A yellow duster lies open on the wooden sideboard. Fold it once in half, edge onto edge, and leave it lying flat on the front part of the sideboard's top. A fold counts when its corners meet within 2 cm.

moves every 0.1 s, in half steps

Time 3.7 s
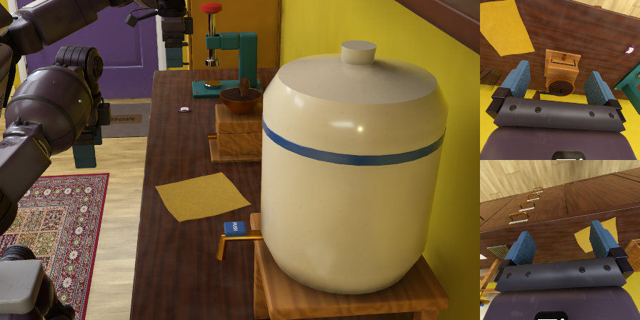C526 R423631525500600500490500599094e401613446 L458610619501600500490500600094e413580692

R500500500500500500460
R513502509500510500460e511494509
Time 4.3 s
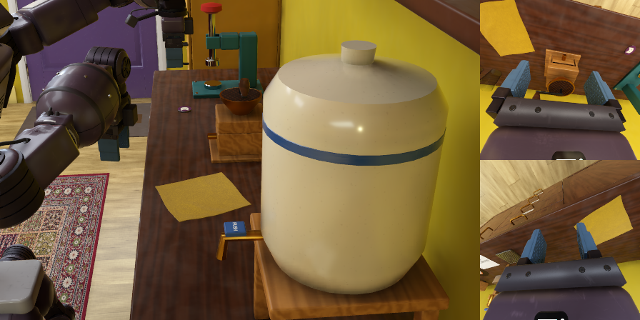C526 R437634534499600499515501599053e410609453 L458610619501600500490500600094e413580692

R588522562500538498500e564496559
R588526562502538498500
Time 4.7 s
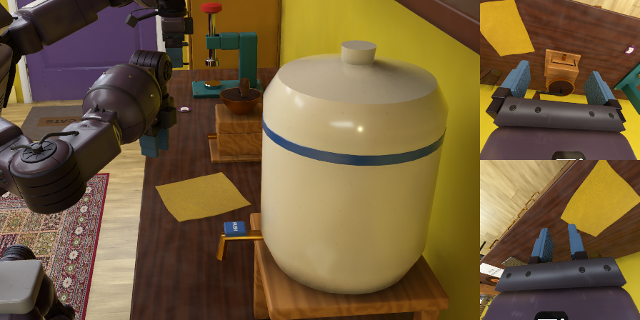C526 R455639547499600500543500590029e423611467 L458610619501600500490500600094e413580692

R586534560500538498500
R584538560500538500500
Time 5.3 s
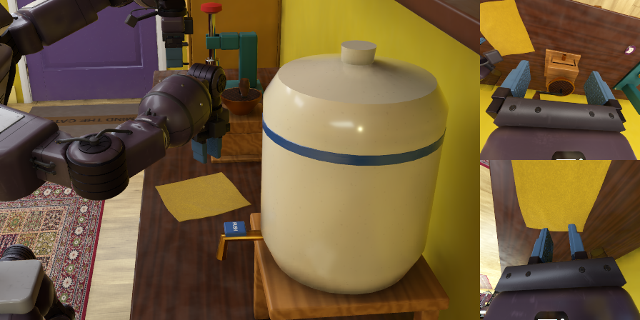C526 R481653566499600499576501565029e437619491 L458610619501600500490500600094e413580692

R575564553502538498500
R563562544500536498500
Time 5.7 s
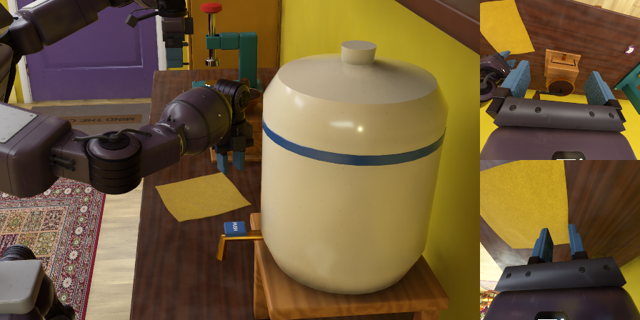C526 R493664575499600499590501544029e441624505 L458610619501600500490500600094e413580692

R513524509
R504514502
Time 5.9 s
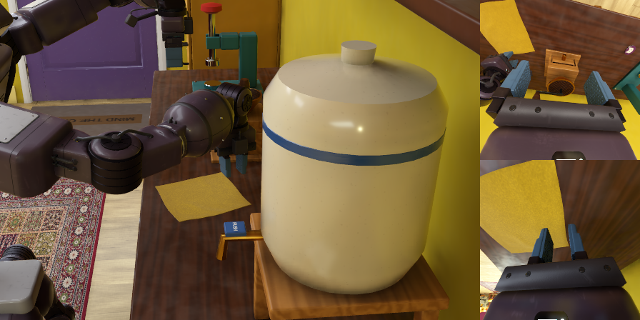C526 R494666575500600499590500543029e441625507 L458610619501600500490500600094e413579692

hold
hold
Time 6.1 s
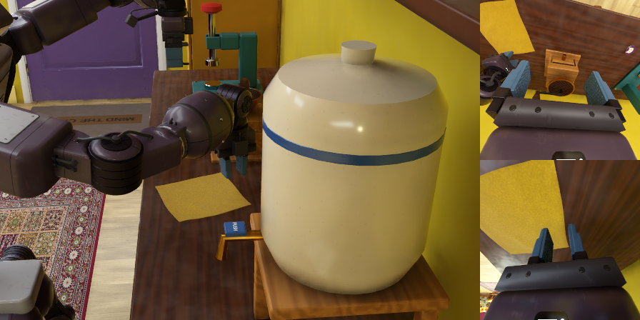C526 R494667575500600500590500543029e441626507 L458610619501600500490500600094e413580692

hold
R500522504
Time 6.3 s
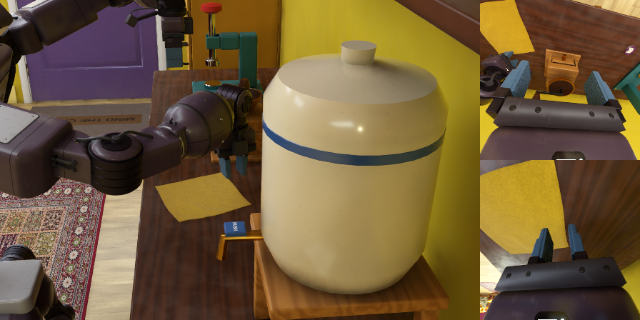C526 R494667575500600500590500543029e441626507 L458610619501600500490500600094e413580692

R499544510
R499550508500498500500
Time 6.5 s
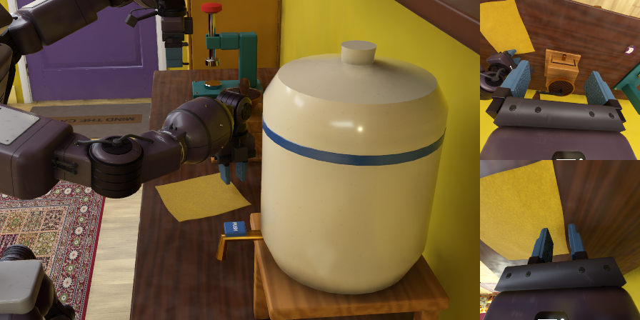C526 R494673576500600500590500543029e441628508 L458610619500600500490500600094e413580692

R500536502
R500524500
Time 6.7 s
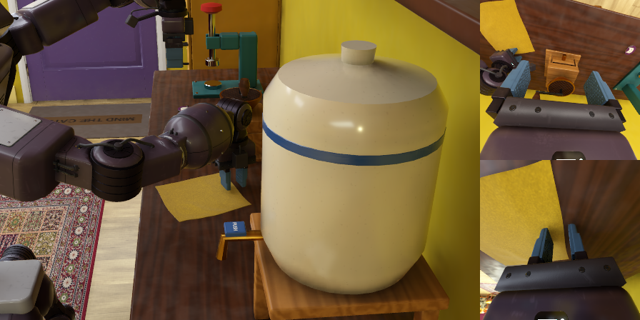C526 R494676576500600500590500543029e440630508 L458610619501600500490500600094e413580692

R498518500
R500512500
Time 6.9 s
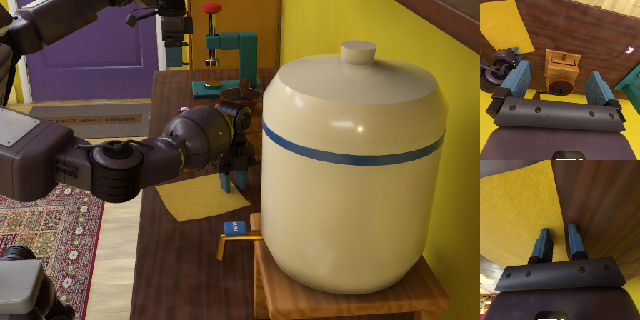C526 R494677577500600500590500543029e440631508 L458610619501600500490500600094e413579692

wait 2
R500506500500500500496
hold
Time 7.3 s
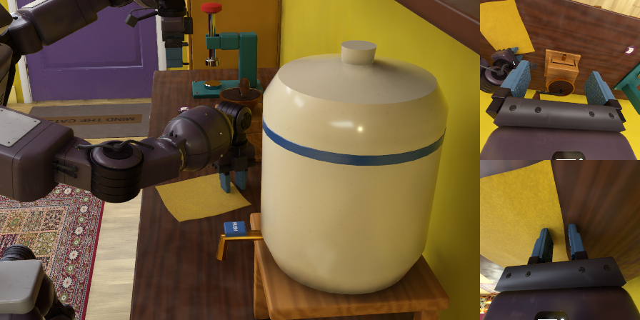C526 R494677577500600500590500543029e440631508 L458610619501600500490500600094e413580692

hold
R502504500500500500496
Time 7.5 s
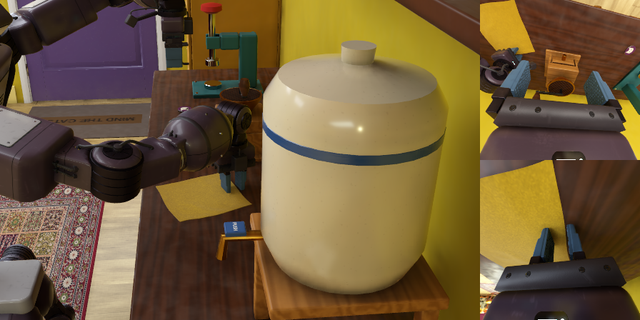C526 R494677576500600500590500543026e440631508 L458610619501600500490500600094e413580692

hold
R502504500500500500496
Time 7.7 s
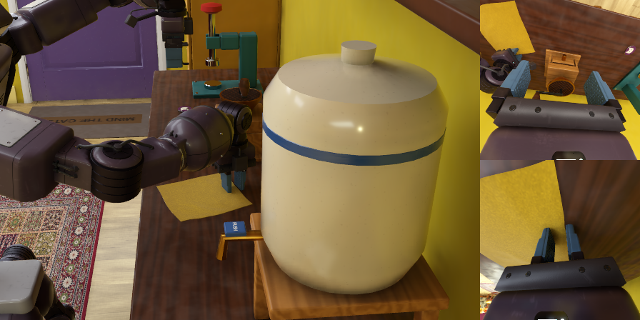C526 R494677577500600500590501543023e440631509 L458610619500600500490500600094e413580692

hold
R500504500500500500496
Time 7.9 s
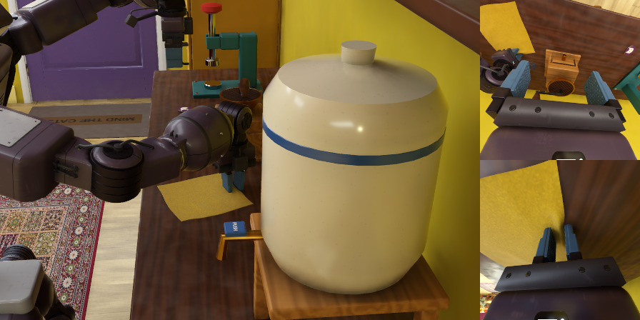C526 R494677577499600500590501543019e440631509 L458610619501600500490500600094e413580692

hold
R500504500500500498496
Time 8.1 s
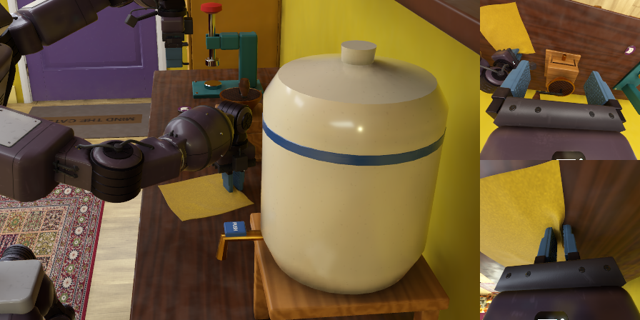C526 R494677577499600500590501543015e440631509 L458610619501600500490500600094e413580692

hold
R500504500500500500497
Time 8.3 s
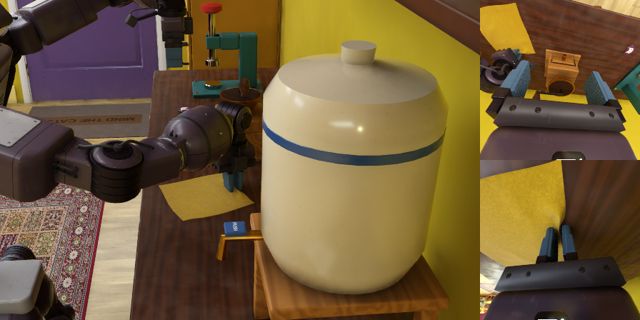C526 R494677577500600500590500543012e440631508 L458610619501600500490500600094e413580692

hold
R502506500500500500497
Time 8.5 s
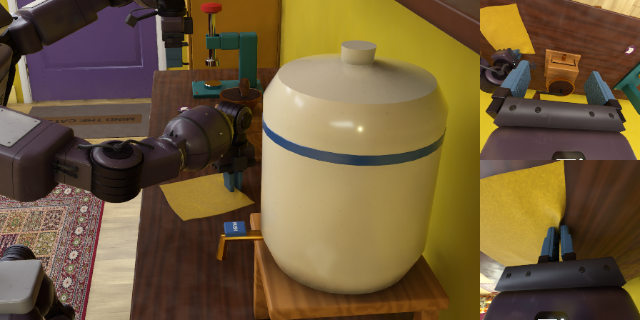C526 R494677577500600500590500543008e440631509 L458610619501600500490500600094e413580692

hold
hold
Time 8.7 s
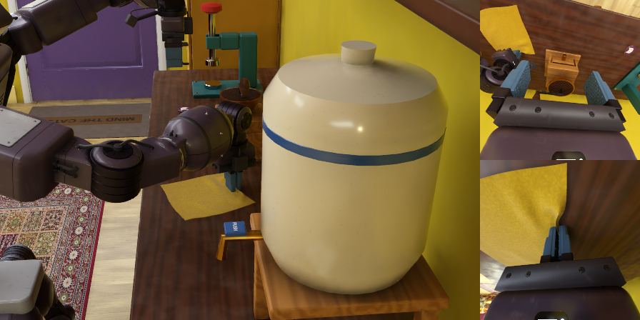C526 R494677577500600500590500543003e440631509 L458610619501600500490500600094e413580692

hold
R500504500500500500497
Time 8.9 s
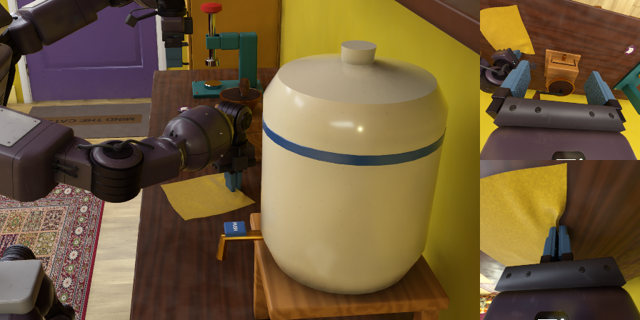C526 R494677577500600500590500543003e440631509 L458610619501600500490500600094e413580692

hold
hold
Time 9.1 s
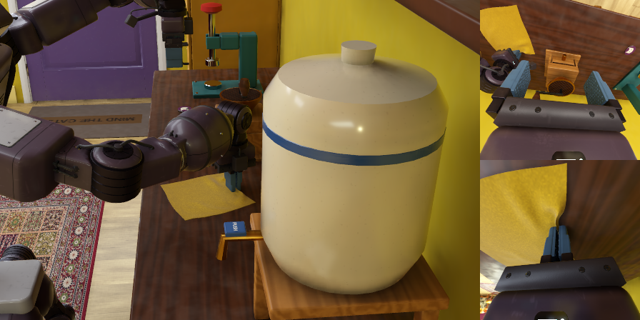C526 R494677577500600500590500543003e440631509 L458610619501600500490500600094e413580692

R498492498507500484505
R494478496514500471500
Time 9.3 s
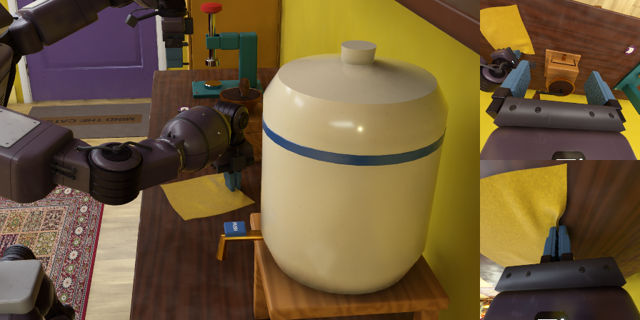C526 R494676576507600503590493543003e440631506 L458610619500600500490500600094e413580692

R490470493519500463500
R484470493519500463500
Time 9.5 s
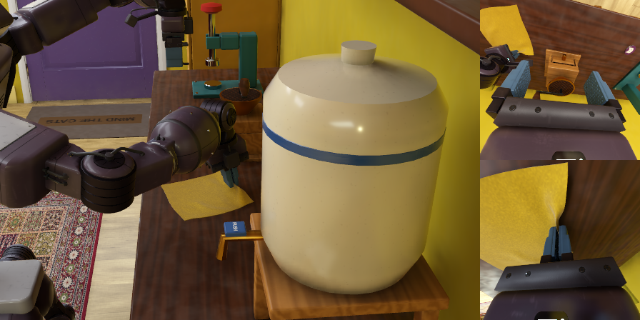C526 R492673576520597510588478542003e438631499 L458610619501600500490500600094e413579692

R477478490519500463500
R473482486516500465500
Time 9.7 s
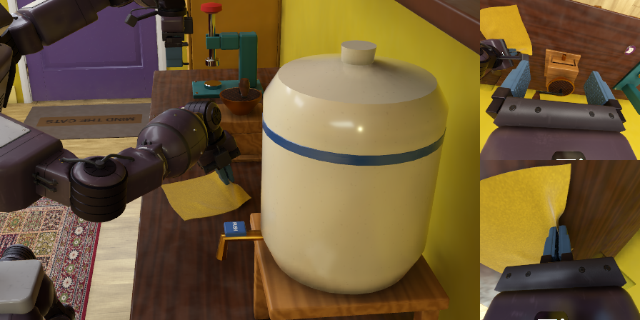C526 R490670575533593516584463540003e435631492 L458610619501600500490500600094e413579692

R463488479516500465500
R455490477516500467500
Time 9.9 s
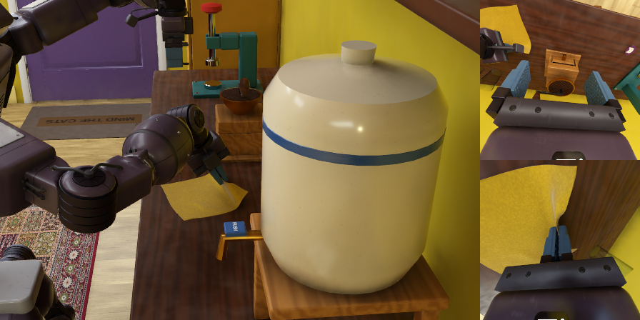C526 R486669572545587521578451537003e432632484 L458610619501600500490500600094e413580692

R448496474512500477500
R446500474
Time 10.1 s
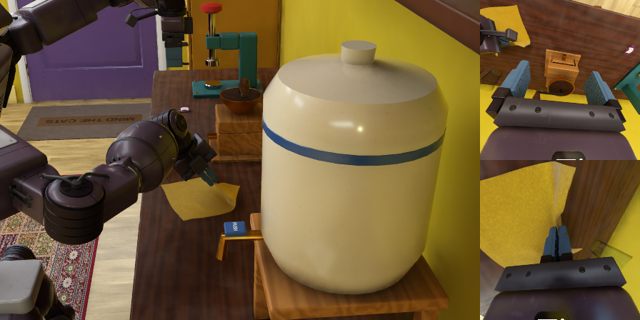C526 R480669569551583524575444535003e428633478 L458610619501600500490500600094e413580692

R446504474
R448508474
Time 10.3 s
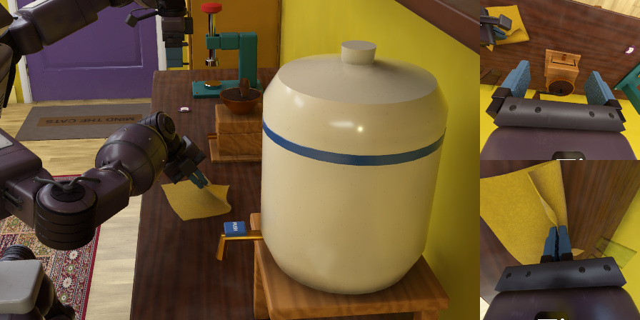C526 R474669567551582524575443535003e425633473 L458610619501600500490500600094e413580692

R450512476
R453516479
